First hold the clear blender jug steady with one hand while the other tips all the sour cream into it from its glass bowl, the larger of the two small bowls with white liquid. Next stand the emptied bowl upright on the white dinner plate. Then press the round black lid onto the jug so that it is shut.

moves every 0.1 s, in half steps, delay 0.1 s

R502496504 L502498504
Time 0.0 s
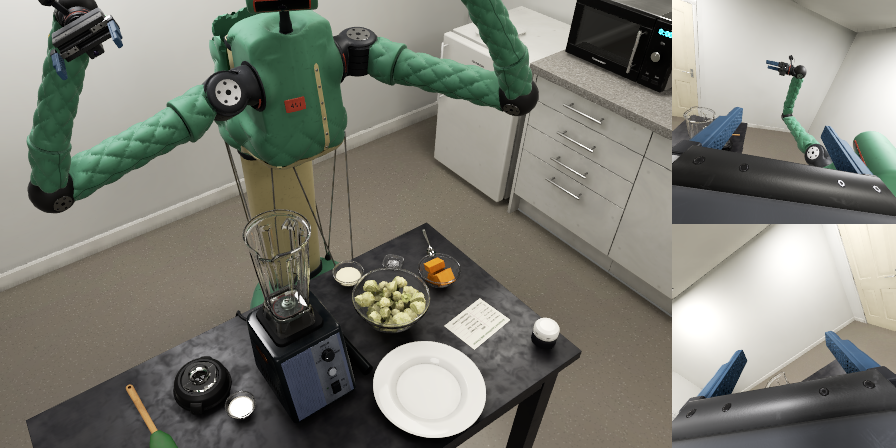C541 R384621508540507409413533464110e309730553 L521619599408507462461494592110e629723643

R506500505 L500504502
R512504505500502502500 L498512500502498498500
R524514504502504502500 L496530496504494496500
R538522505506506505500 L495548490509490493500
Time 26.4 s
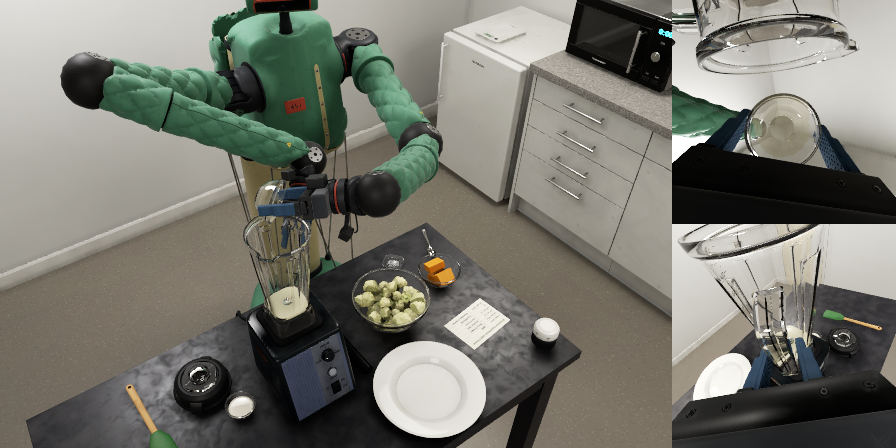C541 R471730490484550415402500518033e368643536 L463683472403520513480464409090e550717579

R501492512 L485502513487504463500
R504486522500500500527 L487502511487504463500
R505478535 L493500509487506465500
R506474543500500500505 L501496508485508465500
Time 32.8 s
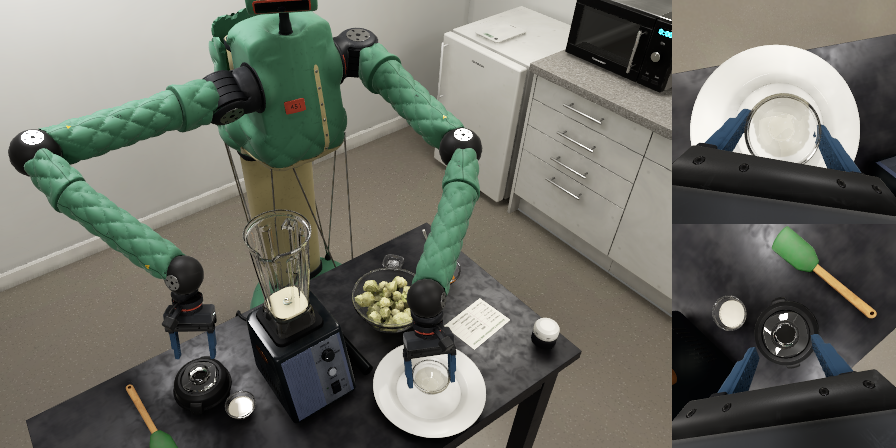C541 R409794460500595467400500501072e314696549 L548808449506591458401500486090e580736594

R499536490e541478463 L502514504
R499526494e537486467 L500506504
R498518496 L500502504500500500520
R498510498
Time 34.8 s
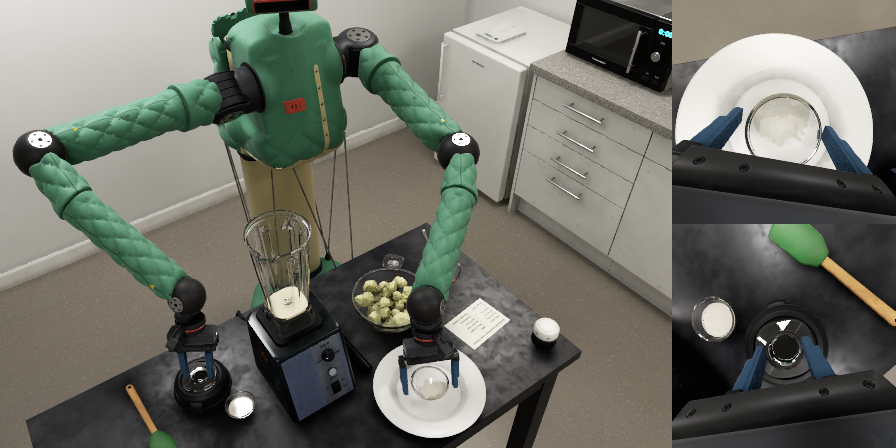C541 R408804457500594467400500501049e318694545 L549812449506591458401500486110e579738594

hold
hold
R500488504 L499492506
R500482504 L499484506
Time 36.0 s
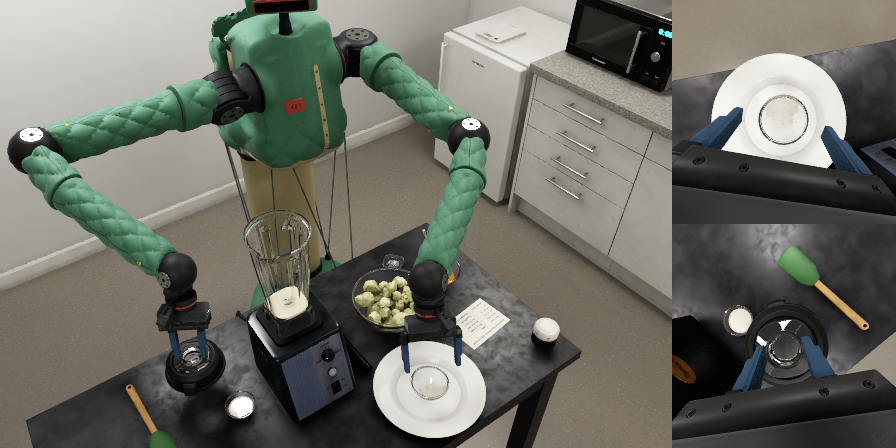C541 R408778456501595467400500496049e309698553 L549790454506591458401500486110e589724599

R496386500500492500500e504472502 L521424562
R494386499500492500500e506468501 L522430570
R494382497500494500500e508462499 L524432574
R494386499500494500500e512458495 L522442572
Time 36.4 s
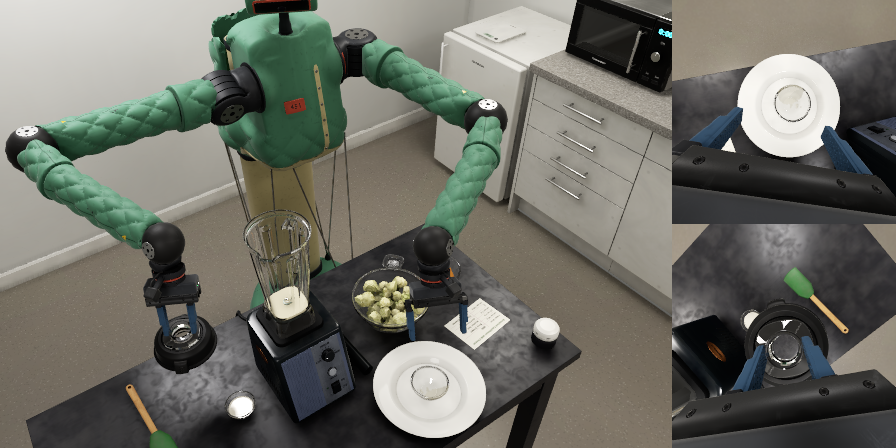C541 R407755455504595468400501490049e307697556 L554774467506590458401500486110e603716609

R494384499500492502500e515454493 L521452564
R496388500500492502500e519446492 L516464552
R498384500498492500500e521436494 L511474537
R502390502500494500500e523434494 L506484523
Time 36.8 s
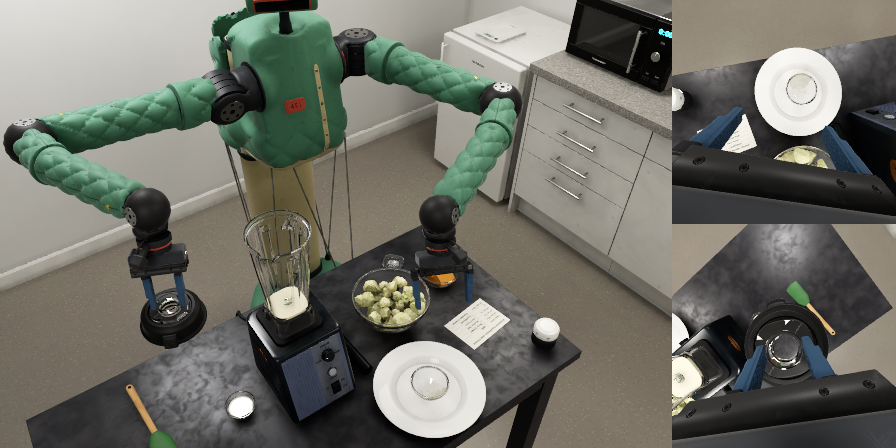C541 R406731454505595468401500485049e308690556 L557765479506590458401500486110e611712617

R504384502500494500500 L505490512
R508386505500492500500
R513386509498492500500
R517386514500492500500
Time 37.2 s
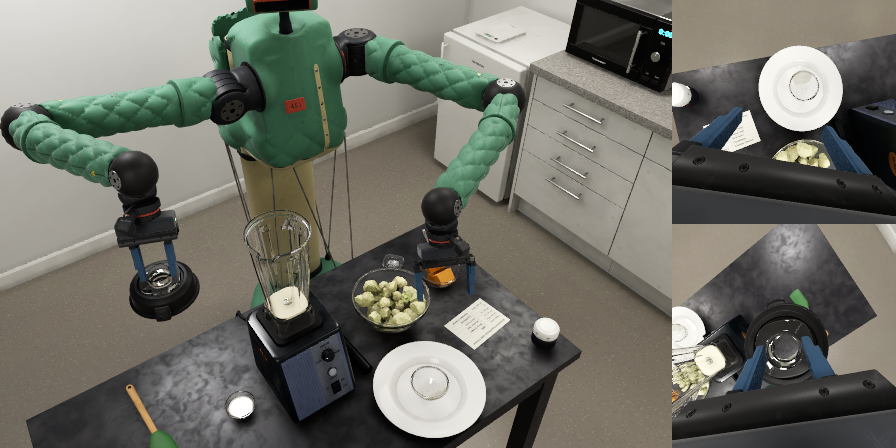C541 R407708454507595468402500479049e311678557 L558764480506591458401500486110e611711618

R525392516500494500500
R536396519500494500500
R550408526500492500500
R562424531500492500500
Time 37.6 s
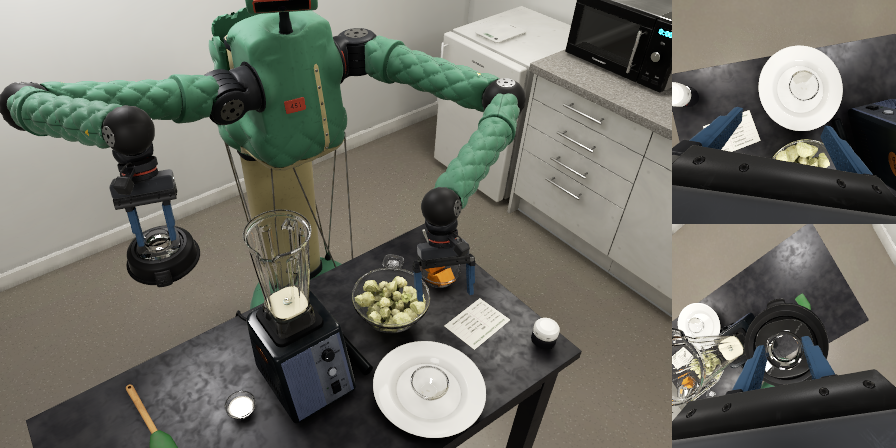C541 R413687457508595469403500475049e318663558 L558764481506591458401500486110e611711618

R575442535498494500500
R583464535498494500500e556446481
R591482534500494500500e560452475
R592496530
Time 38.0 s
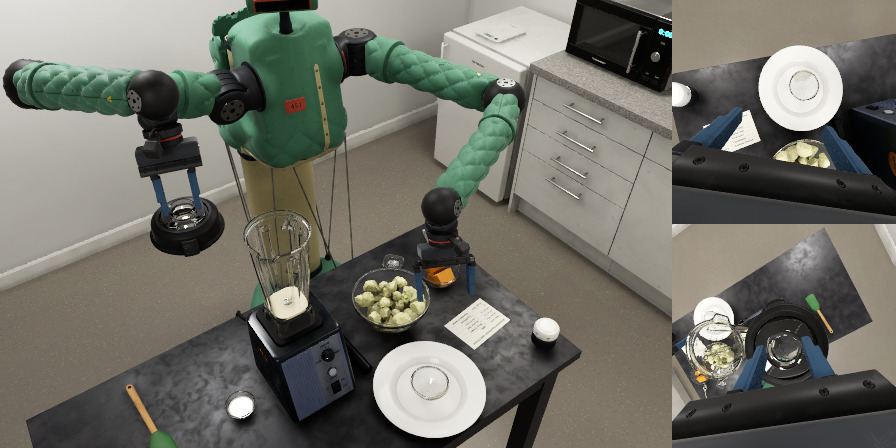C541 R427677463509594468404500470049e324654557 L558764481506591458401500486110e611711618

R582504527500498500500
R564506522
R545502516
R525498510
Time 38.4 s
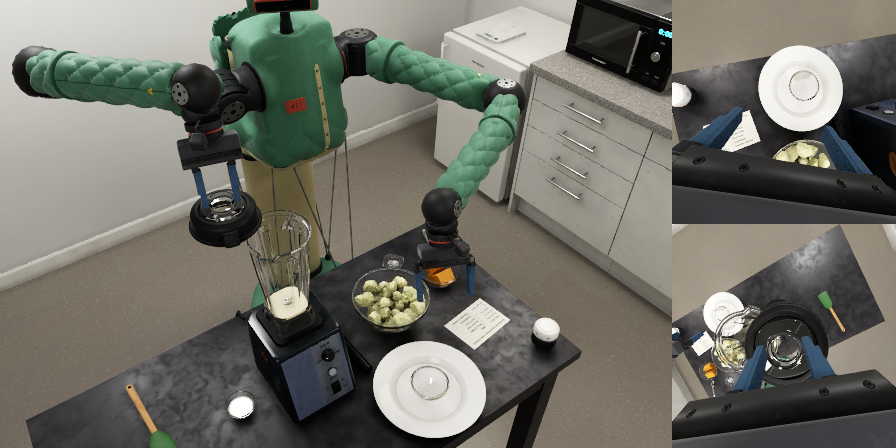C541 R445679468510595469405499469049e335645554 L558764480506591458401500486110e611711618

R511496507
R506498505
hold
R502496504
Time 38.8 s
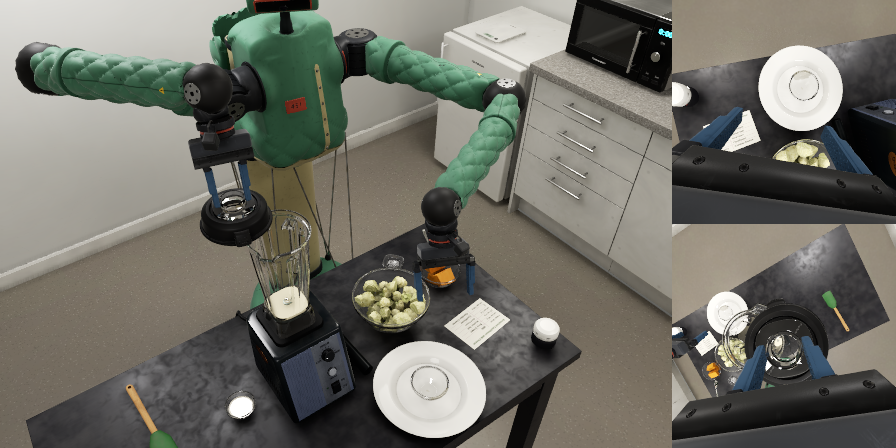C541 R448679468510595469405500468049e336644554 L558764481506591458401500486110e611711618

hold
hold
hold
hold
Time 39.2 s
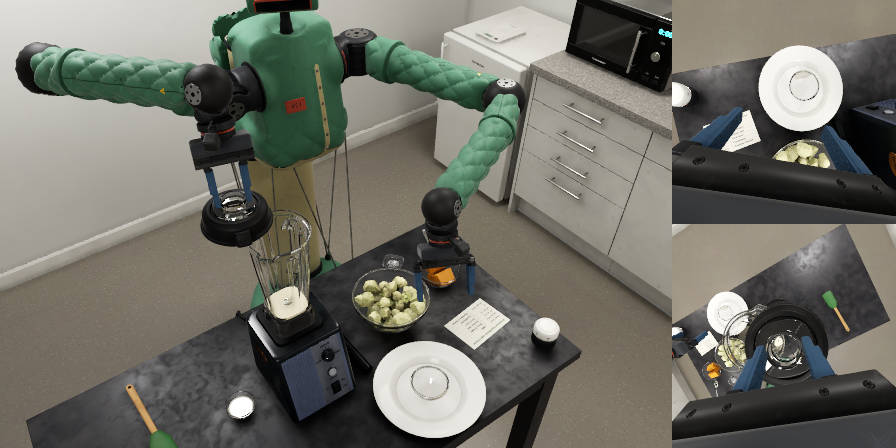C541 R448679468510595469405500468049e336644554 L558764480506591458401500486110e611711618

R499496506 L500496504
hold
hold
hold
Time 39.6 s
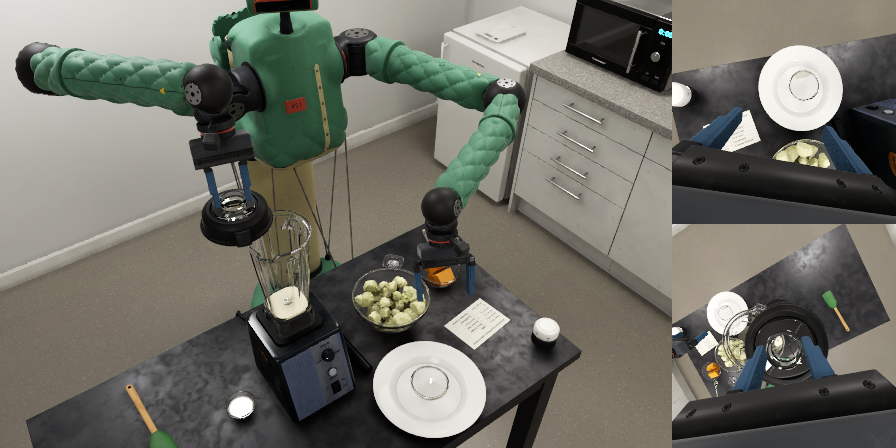C541 R448679468510595469405500469049e336644554 L558764481506591458401500486110e611711618

R511498507
R521500508500500504500
R537502509499500508500
R549504510497500510500
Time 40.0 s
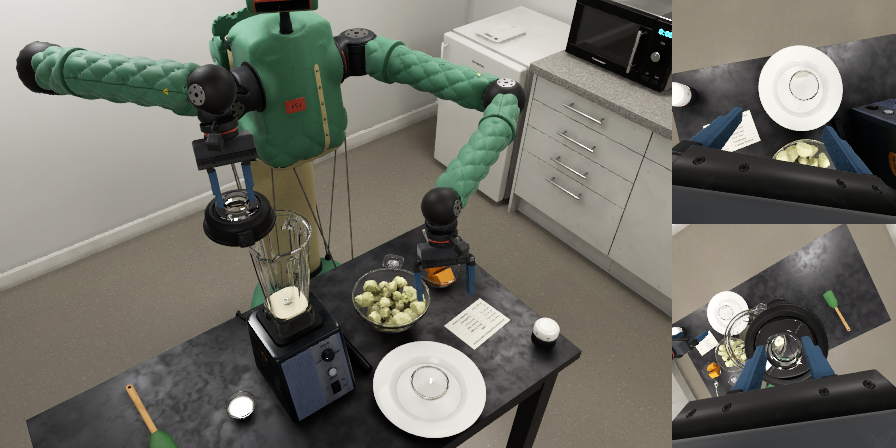C541 R450680469509595469405499468049e338643553 L558764481506591458401500486110e611711618

R557506513497498510500
R555508513497498508500
R543508512499500506500
R527508508500500504500
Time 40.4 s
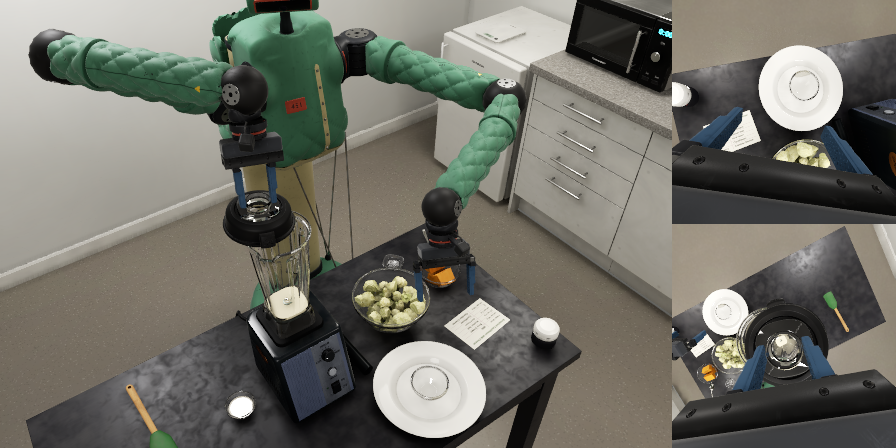C541 R461682470503595468406492468049e348636551 L558764481506591458401500486110e611711618

R516508505500500502500
R511508507
R511506507
R513504507
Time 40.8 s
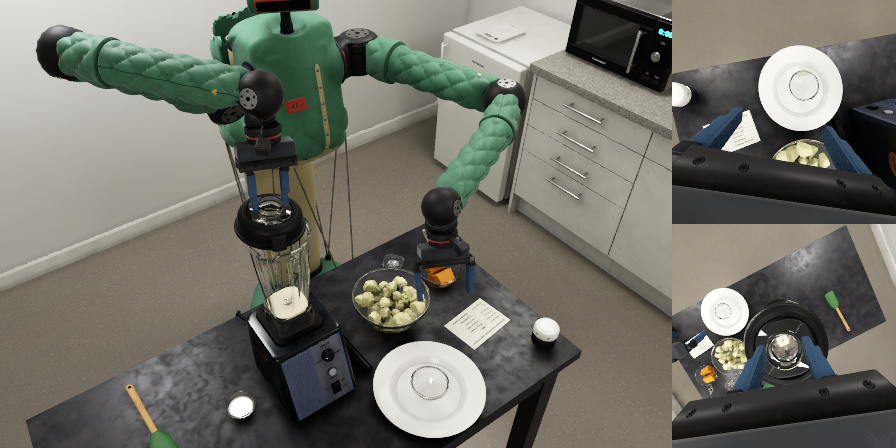C541 R465685471501595468406490468049e353634550 L558764481506591458401500486110e611711618

R515500507
R514498505
R510498505500500498500
R504500504501500494500
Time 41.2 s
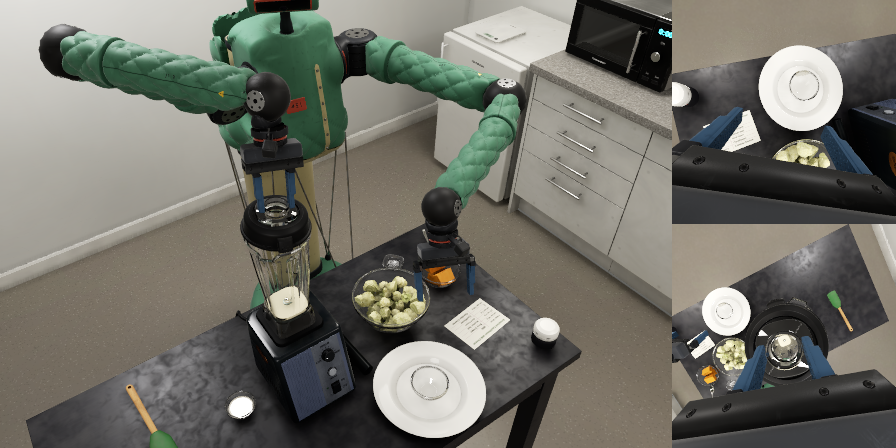C541 R468686471501595468406490468049e355633549 L558764481506591458401500486110e611711618

R497500506501500490500
R494502503501500486500
R494504503501500488500
R496504504501500492500
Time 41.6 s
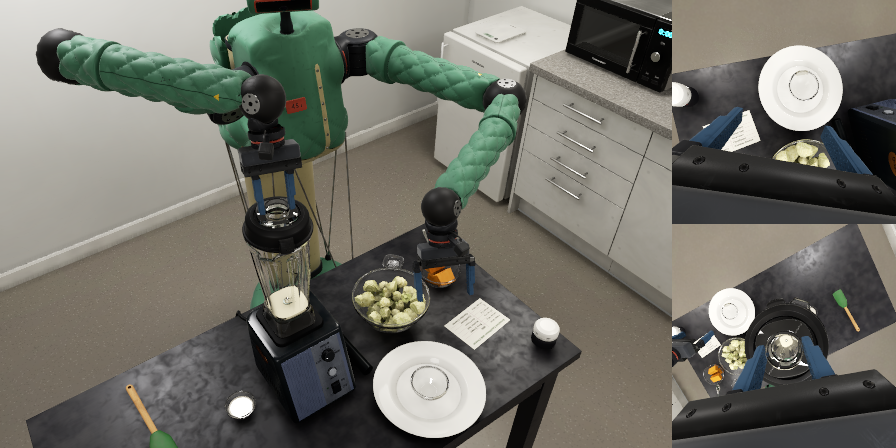C541 R468687471506595468405496468049e351636549 L558764480506591458401500486110e611711618

R500502504500500496500
R500500504
hold
hold
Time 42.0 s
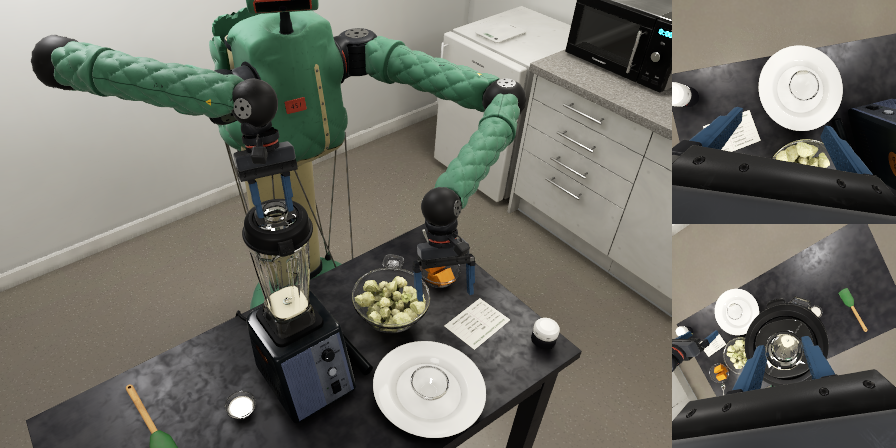C541 R467689471510594469405500468049e348639549 L558764481506591458401500486110e611711618

R500498504
hold
hold
R500500504500500500540
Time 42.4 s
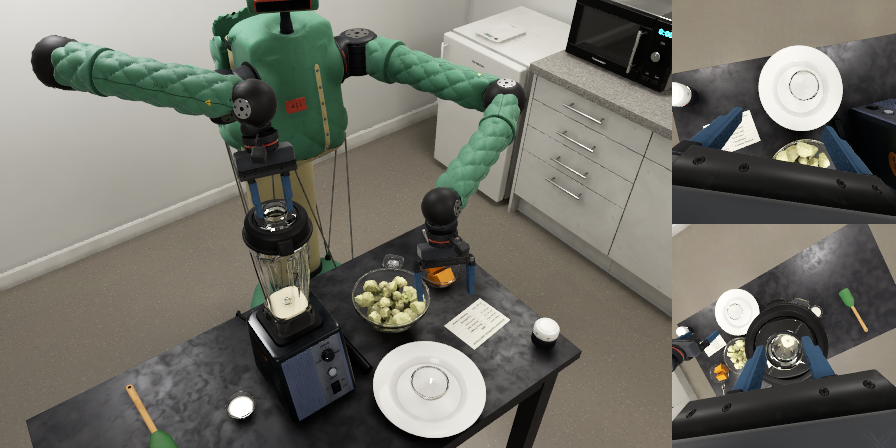C541 R467689471510594469405500468049e348639549 L558764481506591458401500486110e611711618

R500498504500500500540
R500498504500500500540
R500496504500500500534
hold
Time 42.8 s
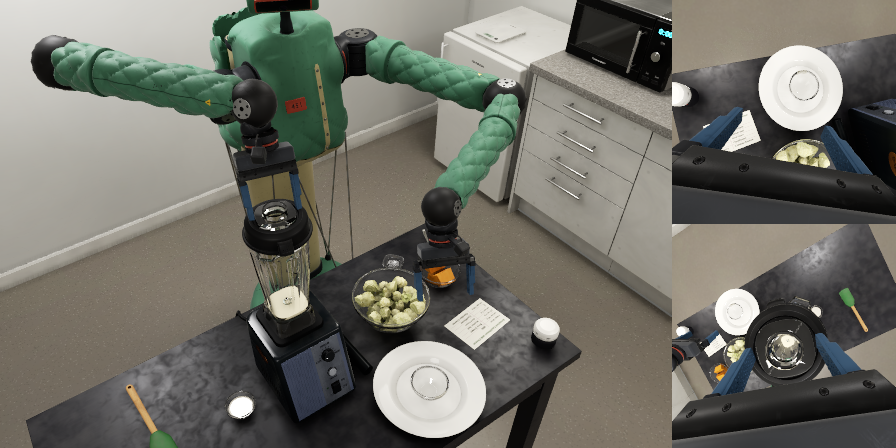C541 R467689471510595469405500468090e348639549 L558764481506591458401500486110e611711618

hold
hold
hold
hold
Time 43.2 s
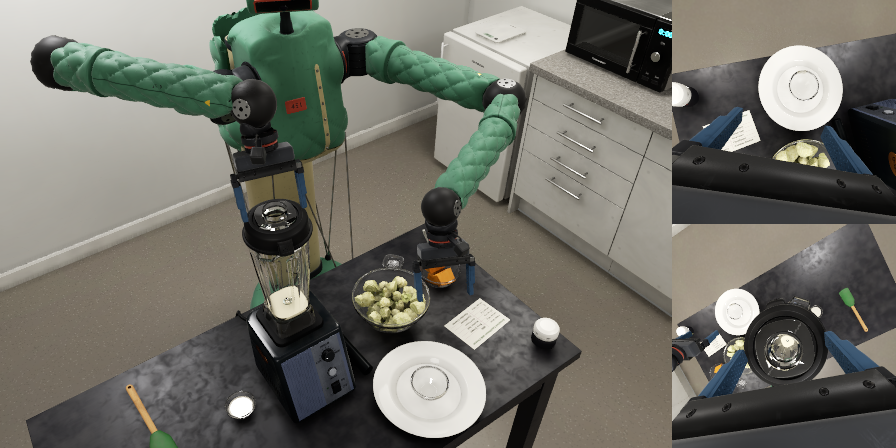C541 R467689471511595469405500468108e348639549 L558764481506591458401500486110e611711618

R502500502
R502504500
R502508498
R502510498
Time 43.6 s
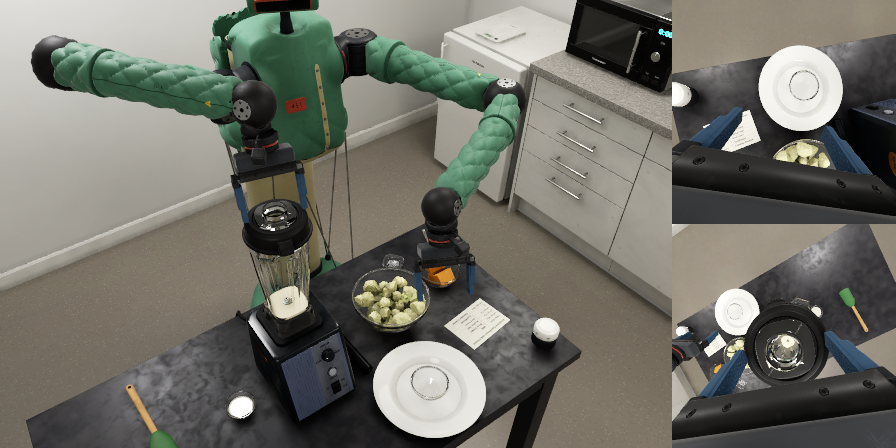C541 R467689471510595469405500468108e348639549 L558764481506591458401500486110e611711618

R502510500
R502508504
R502510504
R502514504
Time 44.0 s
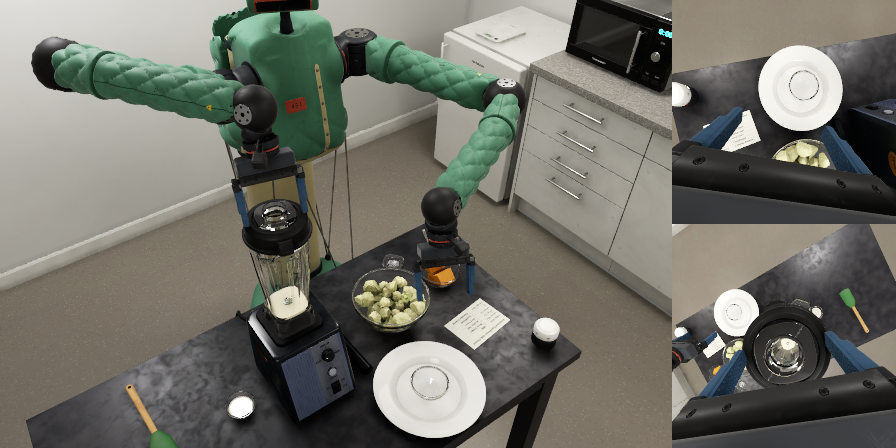C541 R467691470510594469405500468108e349639548 L558764481506591458401500486110e611711618

hold
hold
hold
hold
